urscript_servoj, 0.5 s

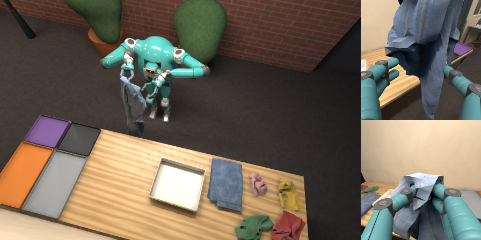R joints 96 40 -35 106 -151 83 -36, 577 -24 1398, 96 27 -9, 27 -96 0, 0, tips 0 -11 145, 12 5 148, -12 6 148. L joints 95 78 -65 129 -132 44 -27, 520 85 1222, 79 -52 -31, -57 -82 -6, 79, tips 0 49 146, 12 -47 147, -12 -48 147. Torso joints 483. Base. Camera 1376 495 2483, -48 -7 -87, -23 97 5
servoj([1.6792, 0.7055, -0.6108, 1.8532, -2.6337, 1.4448, -0.6313]) # right
rq_move(255) # right
set_thumb([0.000, -0.011, 0.145]) # right
set_index([0.012, 0.005, 0.148]) # right
set_middle([-0.012, 0.006, 0.148]) # right
servoj([1.6581, 1.3572, -1.1351, 2.2457, -2.3090, 0.7710, -0.4715]) # left
rq_move(95) # left
set_thumb([0.000, 0.049, 0.146]) # left
set_index([0.012, -0.047, 0.147]) # left
set_middle([-0.012, -0.048, 0.147]) # left
set_torso([0.483])
set_base([0.000, 0.000, 0.0000])

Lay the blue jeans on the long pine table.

servoj([1.6818, 0.7061, -0.6108, 1.8545, -2.6357, 1.4460, -0.6328]) # right
set_thumb([0.000, 0.016, 0.130]) # right
set_index([0.012, -0.017, 0.135]) # right
set_middle([-0.012, -0.018, 0.135]) # right
servoj([1.5570, 1.2960, -1.0271, 2.3008, -2.6059, 0.8511, -0.2408]) # left
rq_move(93) # left
set_thumb([0.000, 0.050, 0.146]) # left
set_index([0.012, -0.048, 0.147]) # left
